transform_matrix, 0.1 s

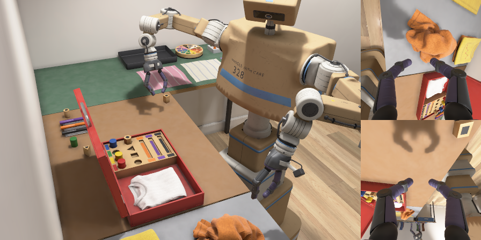R 271 -390 122, 7 39 -92, -98 17 -1, 33, tips 0 -25 145, 0 25 146. L 451 350 147, 43 -4 -90, 89 -10 44, 40, tips 0 28 146, 0 -28 147. Base. Camera 1131 755 905, -55 -63 -55, -76 65 1
right matrix: -0.157 -0.985 0.074 0.271 -0.906 0.173 0.387 -0.390 -0.393 -0.006 -0.919 0.122; gripper: 0.033; thumb: 0.000 -0.025 0.145; index: 0.000 0.025 0.146
left matrix: 0.105 0.895 0.434 0.451 0.994 -0.100 -0.035 0.350 0.012 0.435 -0.900 0.147; gripper: 0.040; thumb: 0.000 0.028 0.146; index: 0.000 -0.028 0.147
base: 0.000 0.000 0.000

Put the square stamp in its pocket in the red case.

right matrix: -0.142 -0.988 0.059 0.260 -0.912 0.154 0.380 -0.398 -0.384 0.000 -0.923 0.120
left matrix: 0.105 0.895 0.434 0.452 0.994 -0.100 -0.035 0.350 0.012 0.435 -0.900 0.147; thumb: 0.000 0.029 0.146
